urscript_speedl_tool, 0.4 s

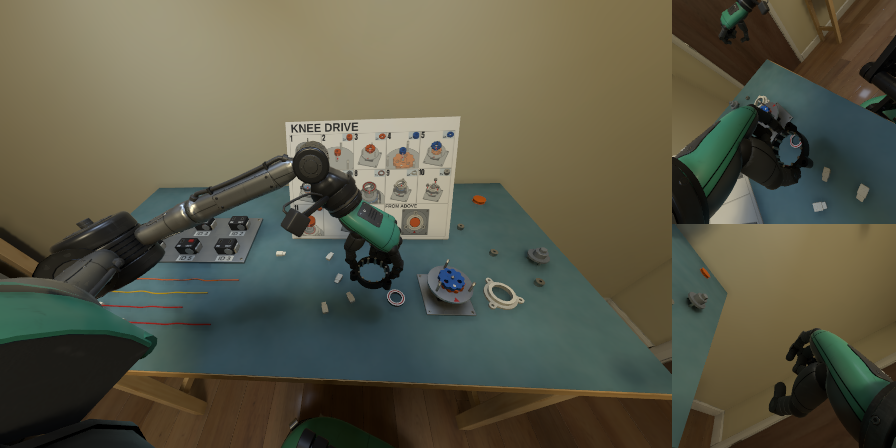R 556 318 120, 54 71 45, 8 -57 82, 22, tips 17 21 107, 17 73 108, 6 44 75, -10 40 66, -22 39 59. L 52 345 248, 0 100 0, -94 0 33, 37, tips 15 -12 124, 15 -82 125, 7 -45 62, -10 -43 56, -22 -41 51. Base. Head 22 36. Camera 450, -3 68 74, 100 5 0

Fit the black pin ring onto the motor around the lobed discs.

speedl(in_tool([0.000, 0.000, 0.000, 0.00, 0.00, 0.00]), a=5) # right
rq_move(196) # right
set_thumb([0.000, 0.000, 0.000]) # right
set_index([0.000, 0.000, 0.000]) # right
set_middle([0.000, 0.000, 0.000]) # right
set_ring([0.000, 0.000, 0.000]) # right
set_little([0.000, 0.000, 0.000]) # right
speedl(in_tool([-0.079, -0.207, -0.004, -0.01, 0.01, -0.44]), a=5) # left
rq_move(198) # left
set_thumb([0.000, 0.000, 0.000]) # left
set_index([0.000, 0.000, 0.000]) # left
set_middle([0.000, 0.000, 0.000]) # left
set_ring([0.000, 0.000, 0.000]) # left
set_little([0.000, 0.000, 0.000]) # left
set_base([0.000, 0.000, 0.000])
set_head([0.00, 0.00])
